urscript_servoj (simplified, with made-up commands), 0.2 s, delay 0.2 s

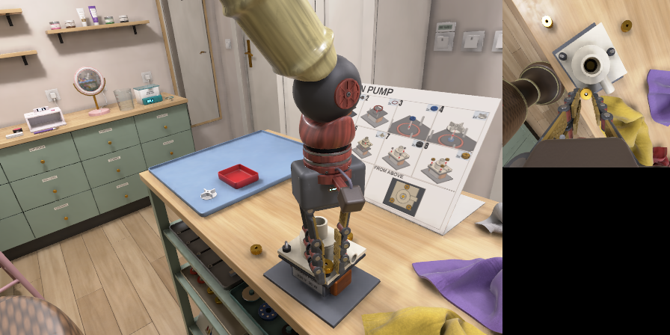R joints 14 11 32 100 0 36 -76, 529 -125 100, 1 0 -100, 88 -48 0, 24. Torso joints 255. Camera 209 -385 466, 54 73 -42, 77 -63 -11
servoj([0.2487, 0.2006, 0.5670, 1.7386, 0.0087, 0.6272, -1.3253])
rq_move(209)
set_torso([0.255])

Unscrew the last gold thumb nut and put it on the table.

servoj([0.2416, 0.2156, 0.5638, 1.7175, -0.0009, 0.6352, -2.2283])
rq_move(181)
